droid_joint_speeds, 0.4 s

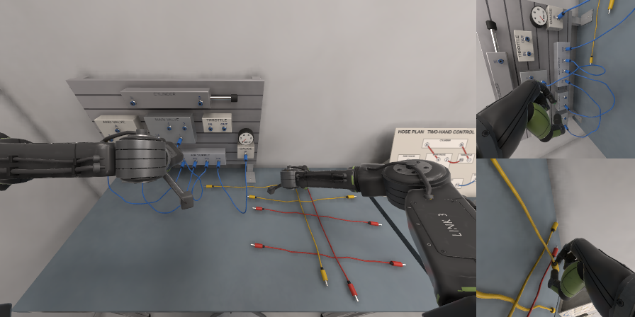R joints 85 30 -121 82 33 -76 62, 594 -310 877, 0 -71 -71, 100 -1 0, 3, tips 18 33 106, 18 58 108, 7 45 63, -10 42 57, -22 42 52. L joints 106 48 -92 135 54 -104 39, 433 226 1123, 24 66 -71, -90 42 9, 13, tips 18 -27 107, 17 -67 108, 6 -44 75, -10 -40 66, -21 -39 60. Torso joints 462. Base. Head 0 40. Camera 110 2 1440, 76 0 -65, 0 -100 0

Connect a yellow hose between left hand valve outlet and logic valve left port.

[0.00, -0.01, 0.00, -0.01, 0.01, -0.01, 0.00, 1.00, 0.000, 0.000, 0.000, 0.000, 0.000, 0.000, 0.000, 0.000, 0.000, 0.000, 0.000, 0.000, 0.000, 0.000, 0.000, 0.00, 0.02, 0.00, 0.00, -0.01, 0.01, -0.01, 0.86, 0.000, 0.000, 0.000, 0.000, 0.000, 0.000, 0.000, 0.000, 0.000, 0.000, 0.000, 0.000, 0.000, 0.000, 0.000, 0.000, -0.001, -0.266, -0.001, 0.00, 0.00]
